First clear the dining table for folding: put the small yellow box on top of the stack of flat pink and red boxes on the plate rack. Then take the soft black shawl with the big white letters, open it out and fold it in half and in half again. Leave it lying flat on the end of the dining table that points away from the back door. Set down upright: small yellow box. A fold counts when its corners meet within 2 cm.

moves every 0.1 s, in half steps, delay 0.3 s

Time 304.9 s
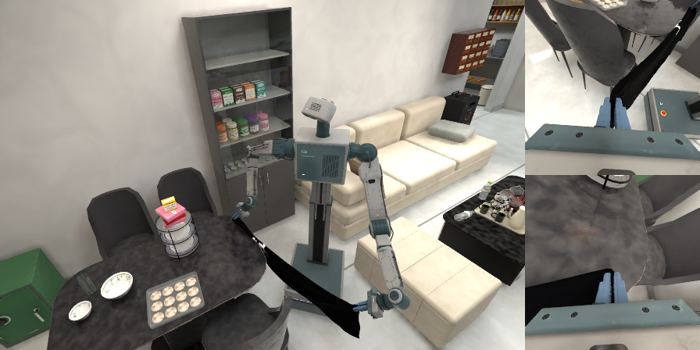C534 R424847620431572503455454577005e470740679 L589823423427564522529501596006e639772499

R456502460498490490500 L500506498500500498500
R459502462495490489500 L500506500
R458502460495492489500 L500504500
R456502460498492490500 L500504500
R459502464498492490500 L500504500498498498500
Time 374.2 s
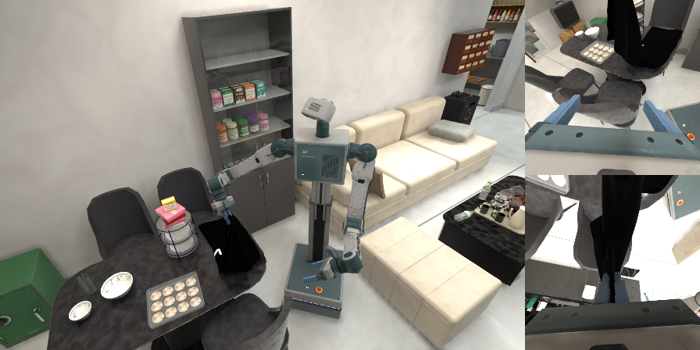C534 R444746499529583453570514570007e428742605 L536775440421556524546529584110e607775508

hold
hold
hold
hold
hold
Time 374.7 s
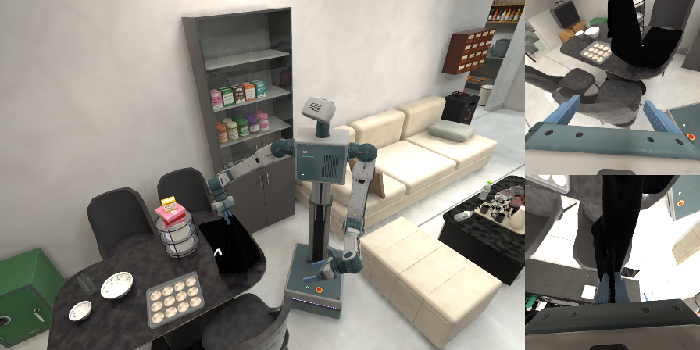C534 R444746499529584453570515570007e428742604 L536775440421556524546529584110e607775508

hold
hold
hold
hold
hold
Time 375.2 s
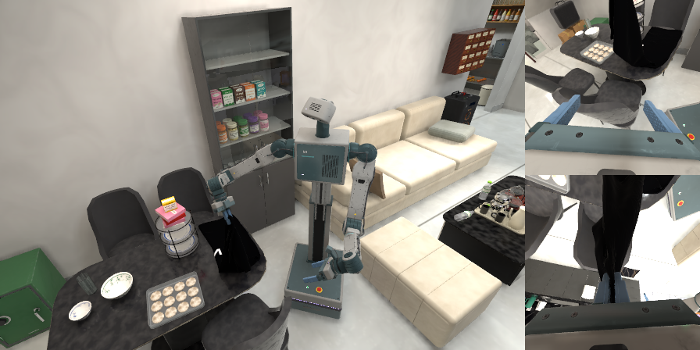C534 R444746499529584453570515570007e428743604 L536775440421556524546529584110e607775508

hold
hold
R514500491498498500500
R525504476498494498500
R535508466498492498500
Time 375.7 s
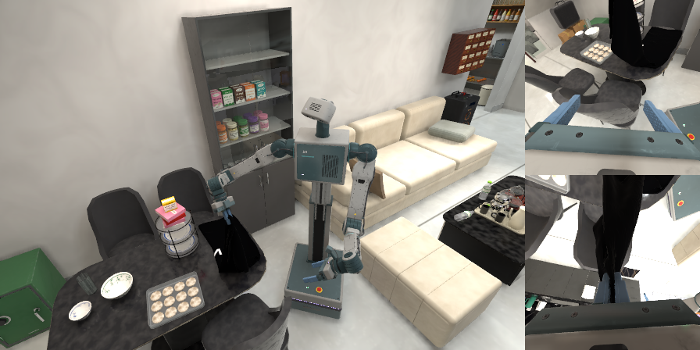C534 R444746499529584453570515570007e428743604 L536775440421556524546529584110e607775508

R537508461498492498500
R537510463498494498500
R537508465496494499500
R538508467496492499500
R536508468496492499500
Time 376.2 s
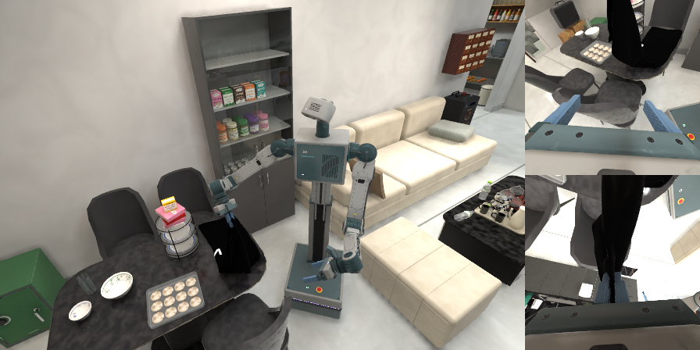C534 R449748494532583454567515572007e433751595 L536775440421556524546529584110e607775508

R533508466498492498500
R532510466498492500500
R530510467
R530512469500494502500
R528510471500494502500
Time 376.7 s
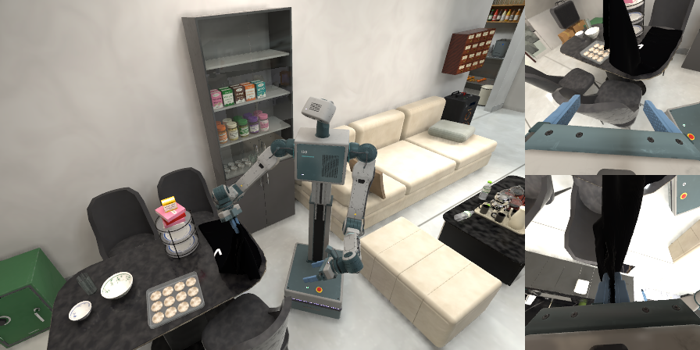C534 R456751486535581453564515575007e442761583 L536775440421556524546529584110e607775508

R527510472502494502500
R525512472502494502500
R525512472500494502500
R525512472500494502500
R525512472500494502500
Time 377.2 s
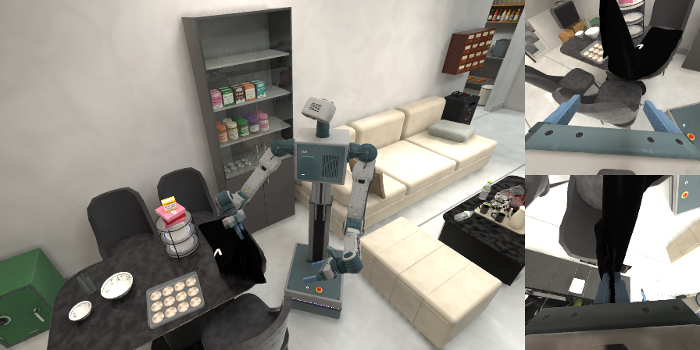C534 R462754479537582456561515578007e451767572 L536775440421556524546529584110e607775508

R527512472500494502500
R525510474502494502500
R518506482
hold
hold
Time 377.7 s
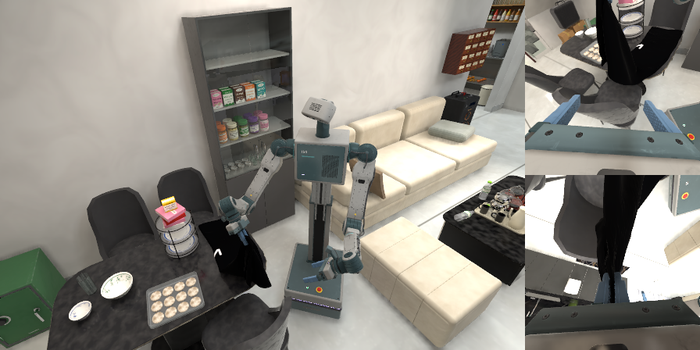C534 R467757472538582458557515580007e460770563 L536775440421556524546529584110e607775508

hold
hold
hold
hold
hold
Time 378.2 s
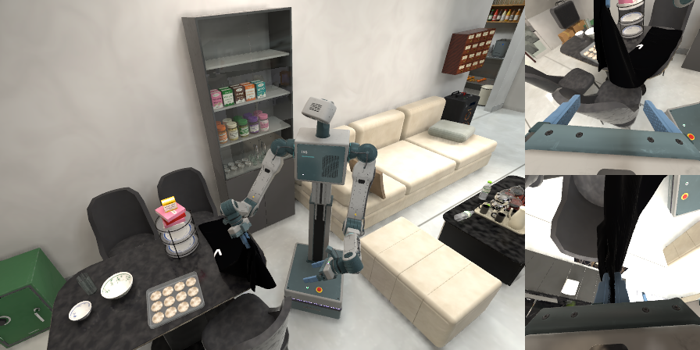C534 R469759469538583459556514581007e463771560 L536775440421556524546529584110e607775508

R502496502
hold
hold
hold
hold
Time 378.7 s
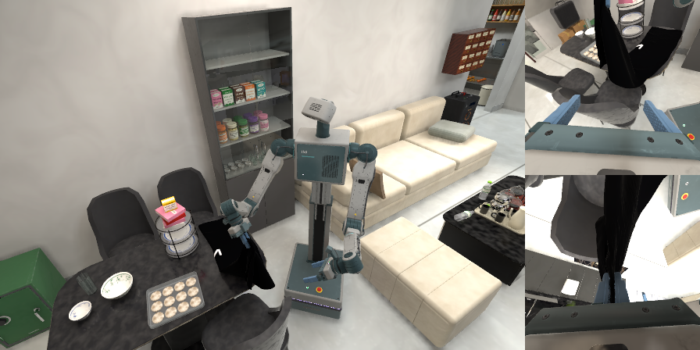C534 R469759469538583459556514581007e463771560 L536775440421556524546529584110e607775508

hold
hold
hold
hold
hold
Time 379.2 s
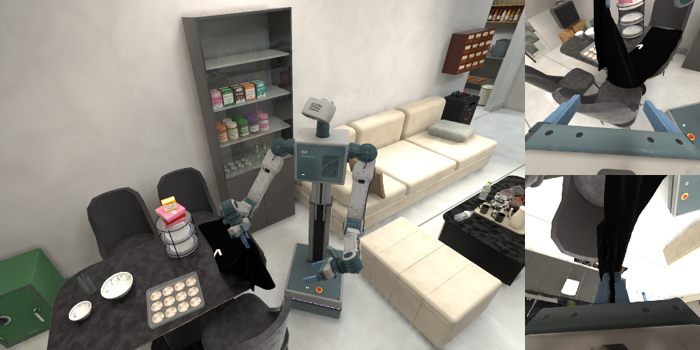C534 R468759469538583459556514581007e463771560 L536775440421556524546529584110e607775508

hold
hold
hold
hold
hold
